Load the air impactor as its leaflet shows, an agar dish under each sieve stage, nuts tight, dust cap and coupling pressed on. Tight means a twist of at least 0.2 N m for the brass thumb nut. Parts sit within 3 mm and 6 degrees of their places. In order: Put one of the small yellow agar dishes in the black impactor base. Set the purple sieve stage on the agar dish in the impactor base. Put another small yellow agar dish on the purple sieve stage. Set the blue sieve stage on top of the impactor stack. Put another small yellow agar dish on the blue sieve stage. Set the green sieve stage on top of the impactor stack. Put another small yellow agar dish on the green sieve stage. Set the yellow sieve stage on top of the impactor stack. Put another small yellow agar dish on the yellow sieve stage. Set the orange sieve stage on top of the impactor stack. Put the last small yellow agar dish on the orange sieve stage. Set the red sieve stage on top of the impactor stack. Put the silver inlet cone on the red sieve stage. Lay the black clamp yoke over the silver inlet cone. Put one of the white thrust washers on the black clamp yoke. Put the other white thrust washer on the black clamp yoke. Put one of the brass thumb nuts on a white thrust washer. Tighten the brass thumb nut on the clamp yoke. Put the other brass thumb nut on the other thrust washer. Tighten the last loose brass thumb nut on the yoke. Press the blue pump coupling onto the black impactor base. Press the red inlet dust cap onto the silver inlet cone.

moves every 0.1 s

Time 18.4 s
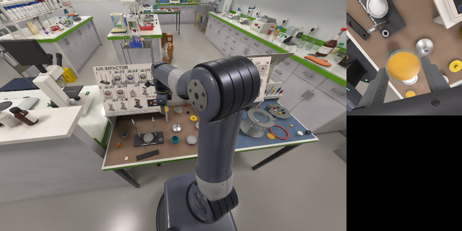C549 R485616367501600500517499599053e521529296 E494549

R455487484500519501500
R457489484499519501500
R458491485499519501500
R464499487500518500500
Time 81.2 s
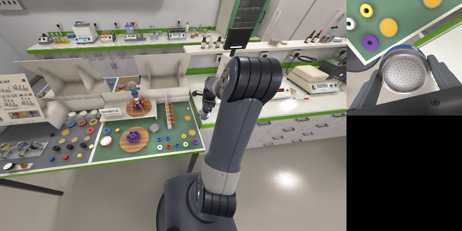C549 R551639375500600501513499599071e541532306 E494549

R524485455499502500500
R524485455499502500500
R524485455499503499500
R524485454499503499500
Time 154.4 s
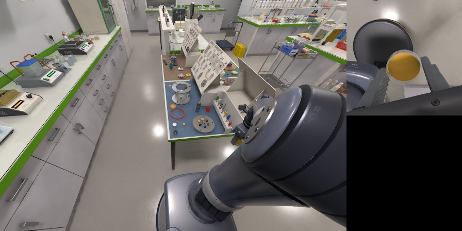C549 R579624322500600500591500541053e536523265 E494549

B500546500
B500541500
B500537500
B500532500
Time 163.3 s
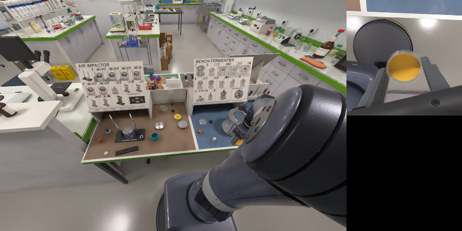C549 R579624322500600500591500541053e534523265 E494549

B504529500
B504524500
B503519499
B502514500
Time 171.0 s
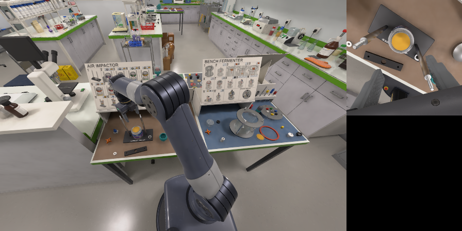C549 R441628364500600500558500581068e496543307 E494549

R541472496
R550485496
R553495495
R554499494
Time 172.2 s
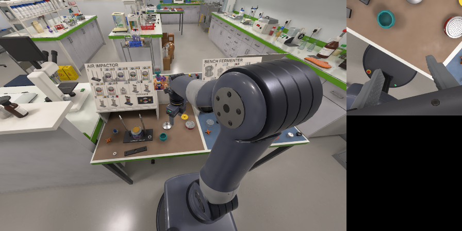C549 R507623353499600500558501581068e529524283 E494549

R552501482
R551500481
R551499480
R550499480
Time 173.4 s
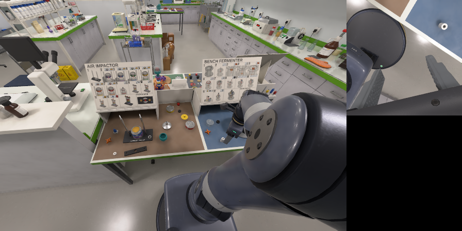C549 R570623325499600500558501581068e533523263 E494549

R535500485
R525500489500500499500
R513500494
hold
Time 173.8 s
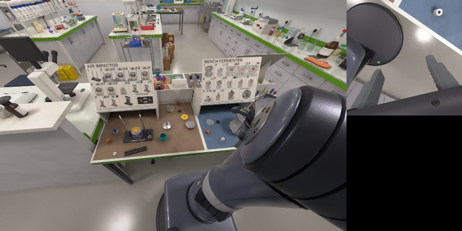C549 R579623321499600500558500581068e533523264 E494549

hold
hold
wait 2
R500500501
R500501501
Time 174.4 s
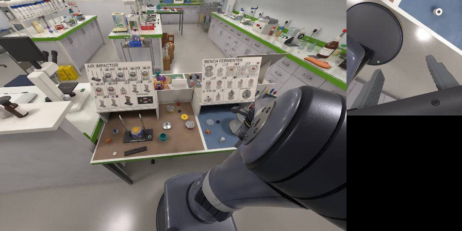C549 R579623321500600500558500581068e533523264 E494549

hold
hold
hold
B500499500
B499495500
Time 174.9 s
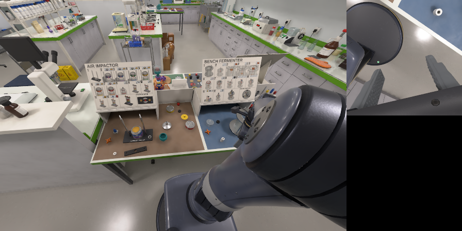C549 R579623321500600500558500581068e533523265 E494549

B499490500
R501500500 B498484500
B498479500
B497474499
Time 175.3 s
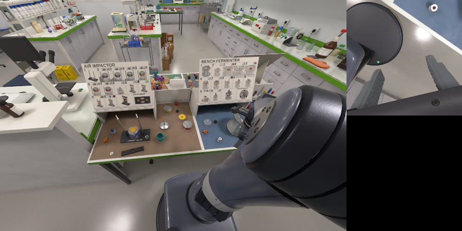C549 R579623322500600500558500581068e533523265 E494549

B496469499
B495463500
B495459500
B495455499
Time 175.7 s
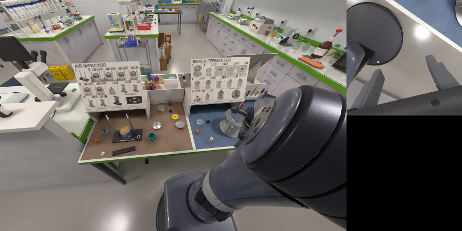C549 R579623322500600500558500581068e533523265 E494549

B495451499
B494447499
B493442499
B492439499
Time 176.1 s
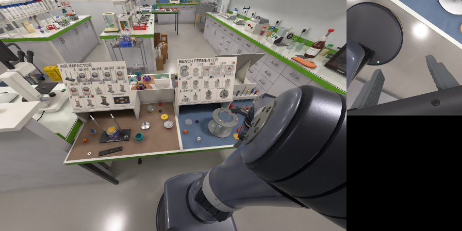C549 R579623322500600500558500581068e533523265 E494549

B492437499
B492434499
B492432499
B492430499
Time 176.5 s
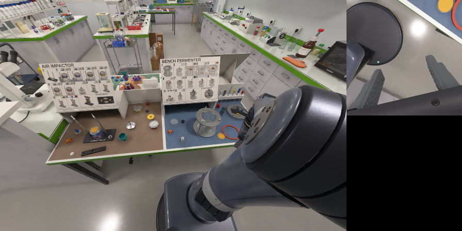C549 R579623322500600500558500581068e533523265 E494549

B492428499
B492426499
B491427499
B491427499
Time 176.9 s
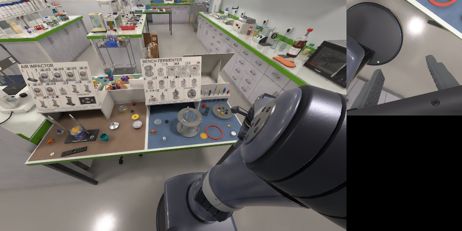C549 R579623321500600500558500581068e533523264 E494549

B491427499
B492427499
B492428500
B492428500
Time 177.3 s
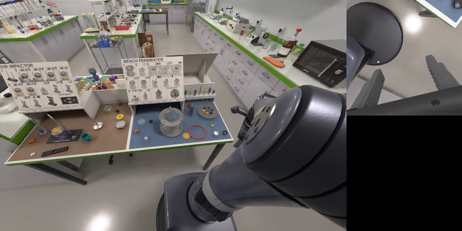C549 R579623322500600500558500581068e533523264 E494549

B491430499
B491432498
B492436499
B493438499
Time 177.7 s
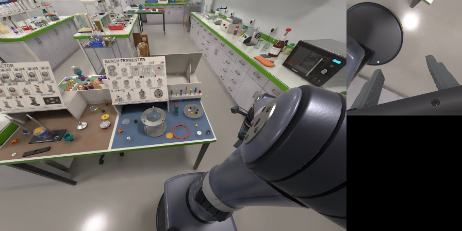C549 R579623322500600500558500581068e533523265 E494549

B494441499
B494444499
B494448500
B494452500
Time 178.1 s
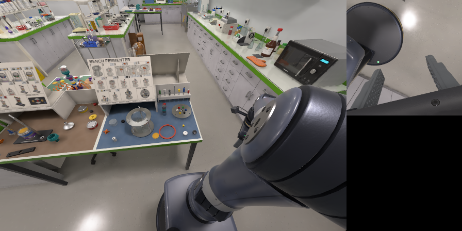C549 R579623322500600500558500581068e533523265 E494549

B494457499
B495461499
B496466500
B497471500
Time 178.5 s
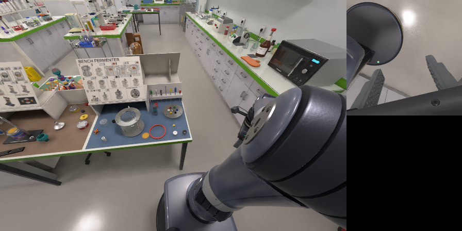C549 R579623322500600500558500581068e533523265 E494549

B497476500
B498481500
B498486499
B499492499
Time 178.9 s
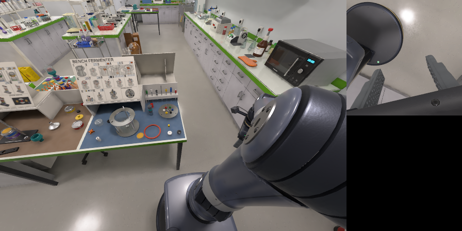C549 R579623322500600500558500581068e533523264 E494549

B500496501
B500497504
B500493510
B500487517
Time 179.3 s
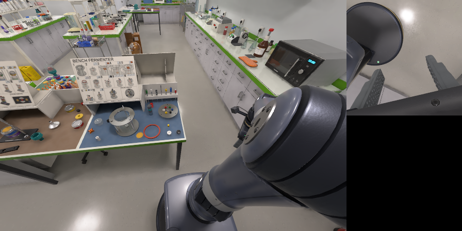C549 R579623322500600500558500581068e534523265 E494549

B500482524
B500477530
B500472537
B500468542
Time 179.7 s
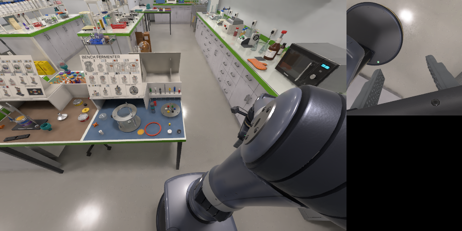C549 R579623322500600500558500581068e533523265 E494549

B501463549
B501460554
B502455560
B502452564
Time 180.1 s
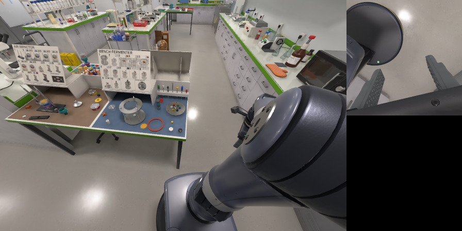C549 R579623322500600500558500581068e534523265 E494549

B502449568
B502446572
B502443576
B503442577
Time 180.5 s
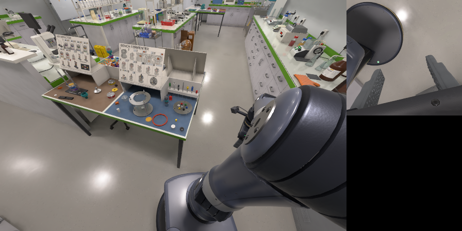C549 R579623322500600500558500581068e533523265 E494549

B503439581
B503438582
B503436585
B504436585
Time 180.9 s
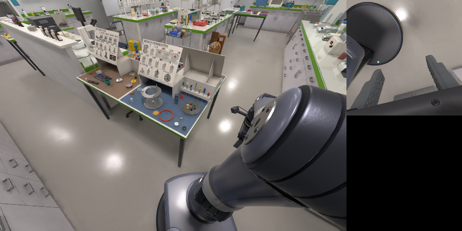C549 R579623322500600500558500581068e533523265 E494549

B504436585
B504438583
B503439582
B503438583
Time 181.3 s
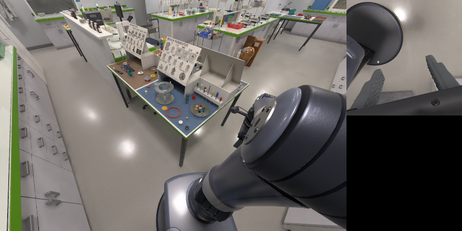C549 R579623322500600500558500581068e533523265 E494549

B503440579
B503443576
B503444575
B502447570
